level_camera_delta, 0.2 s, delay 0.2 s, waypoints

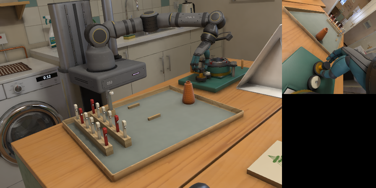R 233 320 1070, 0 100 1, -85 1 -53, 36, tips 13 15 104, 17 64 105, 4 63 106. Base. Camera 1264, -3 36 93, 100 9 0

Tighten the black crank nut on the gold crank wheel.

R500496500500391500499t500500500i500500500m500499500 B500500500
